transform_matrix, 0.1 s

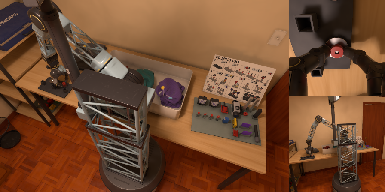R 197 658 47, 0 1 -100, 99 -12 0, 23, tips 0 -24 176, 30 109 170, 0 22 177, -30 106 171. Base. Camera -507 -310 1181, 57 22 -79, 36 -93 0
matrix: 0.119 0.993 0.003 0.197 0.993 -0.119 0.006 0.658 0.007 0.002 -1.000 0.047; gripper: 0.023; thumb: 0.000 -0.024 0.176; index: 0.030 0.109 0.170; middle: 0.000 0.022 0.177; ring: -0.030 0.106 0.171
base: 0.000 0.000 0.000

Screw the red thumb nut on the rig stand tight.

matrix: 0.514 0.858 0.005 0.197 0.858 -0.514 0.004 0.658 0.006 0.002 -1.000 0.047; gripper: 0.008; thumb: 0.000 -0.018 0.174; index: 0.030 0.108 0.170; middle: 0.000 0.015 0.175; ring: -0.030 0.099 0.174
